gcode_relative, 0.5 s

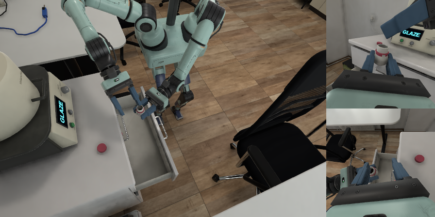R 390 -381 953, 73 22 -65, 29 -96 0, 62. L 383 -346 883, 43 -90 0, -90 -43 0, 34. Camera 742 -414 1496, -48 23 -85, 36 93 5

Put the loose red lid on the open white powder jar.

T1 G91 G1 X42.0 Y-100.7 Z-24.2 A0.3 B0.3 C-19.3 S75.4
T2 G91 G1 X-0.1 Y0.0 Z0.0 A0.0 B0.0 C0.0 S24.1
